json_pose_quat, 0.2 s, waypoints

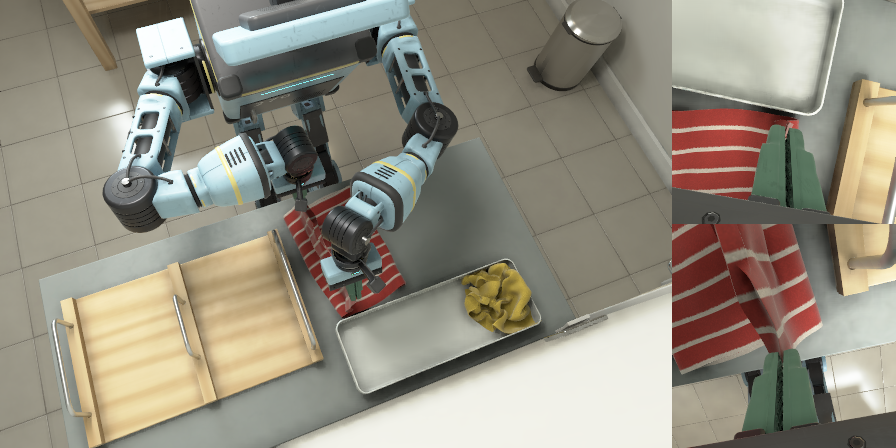R 371 -72 119, 5 0 -100, 0 -100 0, 2. L 634 -40 156, 37 0 -93, 0 -100 0, 2. Base. Camera 828 -200 1205, -32 16 -94, 35 93 4
{"right": {"position": [0.371, -0.072, 0.119], "rotation": [0.001, 1.000, -0.001, 0.024], "gripper": 0.002}, "left": {"position": [0.634, -0.040, 0.156], "rotation": [0.001, 0.983, 0.000, 0.186], "gripper": 0.002}, "base": [0.000, 0.000, 0.000]}

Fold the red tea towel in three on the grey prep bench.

{"right": {"position": [0.368, -0.052, 0.112], "rotation": [0.000, 1.000, -0.001, 0.024], "gripper": 0.001}, "left": {"position": [0.633, -0.020, 0.149], "rotation": [0.001, 0.983, 0.000, 0.182], "gripper": 0.000}}
